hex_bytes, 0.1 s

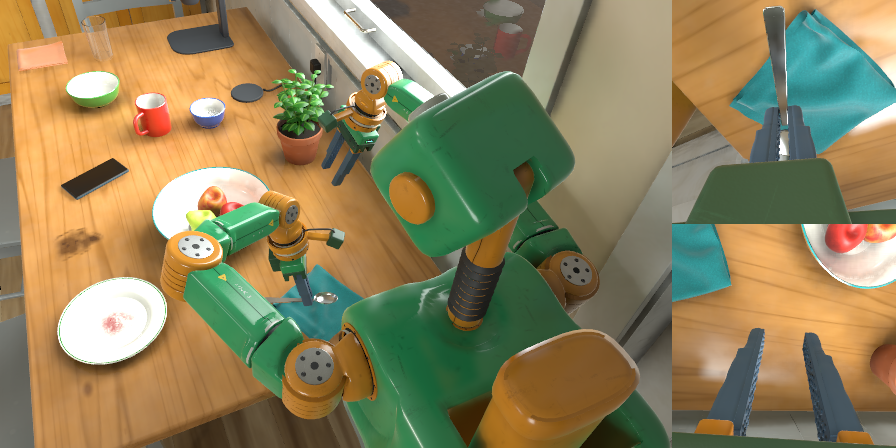R 14 692 818, -33 94 9, -47 -25 85, 33. L -29 841 630, 19 98 -1, -5 2 100, 6. Camera 916, 2 72 70, 100 -3 0

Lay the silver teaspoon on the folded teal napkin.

7F88007FE8008008009767C684A8C6800800800FF5
